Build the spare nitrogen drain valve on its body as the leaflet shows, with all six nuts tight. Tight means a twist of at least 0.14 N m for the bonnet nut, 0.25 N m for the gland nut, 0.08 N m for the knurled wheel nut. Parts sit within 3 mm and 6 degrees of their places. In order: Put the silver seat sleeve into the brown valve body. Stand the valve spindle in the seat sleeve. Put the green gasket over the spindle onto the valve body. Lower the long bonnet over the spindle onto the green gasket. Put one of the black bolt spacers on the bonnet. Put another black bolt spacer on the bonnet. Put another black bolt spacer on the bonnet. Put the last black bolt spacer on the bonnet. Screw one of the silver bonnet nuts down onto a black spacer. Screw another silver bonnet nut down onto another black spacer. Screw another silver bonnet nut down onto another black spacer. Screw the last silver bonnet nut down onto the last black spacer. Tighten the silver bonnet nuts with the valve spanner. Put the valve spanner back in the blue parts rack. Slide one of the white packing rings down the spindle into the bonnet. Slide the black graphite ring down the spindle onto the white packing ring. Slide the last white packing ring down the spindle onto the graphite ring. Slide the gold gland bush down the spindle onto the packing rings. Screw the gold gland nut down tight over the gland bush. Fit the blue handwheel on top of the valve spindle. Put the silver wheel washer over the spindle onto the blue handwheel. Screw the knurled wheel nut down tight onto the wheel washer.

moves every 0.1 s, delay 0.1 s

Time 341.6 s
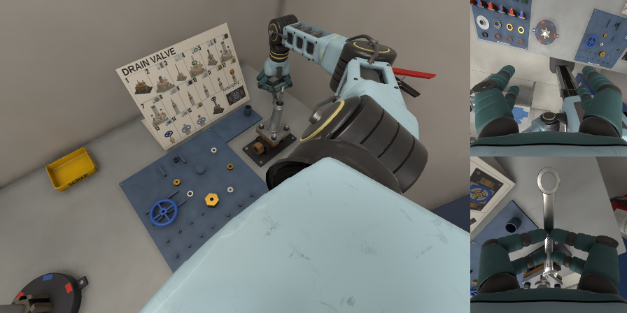C558 R533637411501600499599499510003t519490609i519510609m481510609r481490609e563565343 L397520239500600500561500579100t519558631i519442631m481442631r481558631e417498172 E448558

R486506482
R494511484
R499511488
R502508492
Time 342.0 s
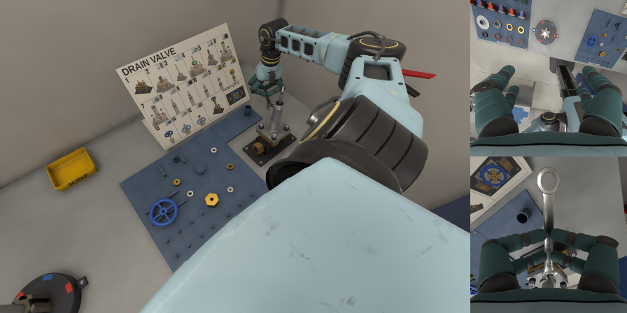C558 R528639406500600500599500515003t519490609i519510609m481510609r481490609e566564342 L397520239500600500561500579100t519558631i519442631m481442631r481558631e417498172 E448558

R502504494
hold
hold
hold
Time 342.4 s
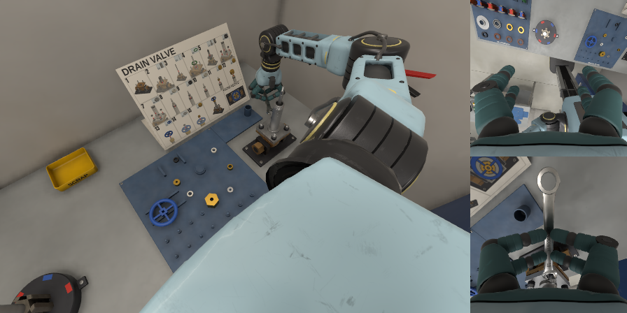C558 R529641404500600500599500515003t519490609i519510609m481510609r481490609e566563342 L397520239500600500561500579100t519558631i519442631m481442631r481558631e417498172 E448558

hold
R500499499
hold
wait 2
Rt500503499i500494495m500493495r500506497
